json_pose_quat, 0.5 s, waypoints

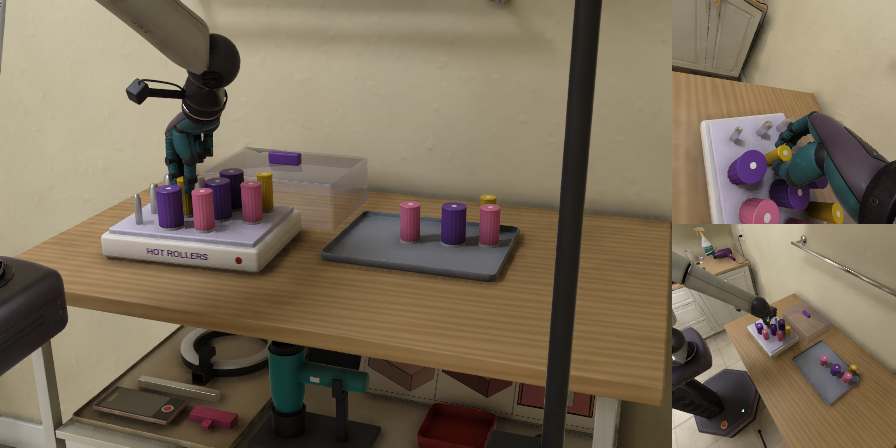R 489 -80 101, 0 2 -100, 71 71 1, 18, tips 14 29 124, 24 62 126, 6 63 125, -10 43 56, -22 42 51. Base. Camera -653 -699 488, 90 29 -34, 30 -95 -2
{"arm": {"position": [0.489, -0.080, 0.101], "rotation": [0.006, -0.384, -0.923, -0.010], "gripper": 0.018, "thumb": [0.014, 0.029, 0.124], "index": [0.024, 0.062, 0.126], "middle": [0.006, 0.063, 0.125], "ring": [-0.010, 0.043, 0.056], "little": [-0.022, 0.042, 0.051]}, "base": [0.000, 0.000, 0.000]}

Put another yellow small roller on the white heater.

{"arm": {"position": [0.488, -0.080, 0.101], "rotation": [0.007, -0.384, -0.923, -0.009], "gripper": 0.037, "thumb": [0.015, 0.021, 0.124], "index": [0.024, 0.073, 0.126], "middle": [0.006, 0.073, 0.125], "ring": [-0.010, 0.041, 0.058], "little": [-0.022, 0.041, 0.052]}}
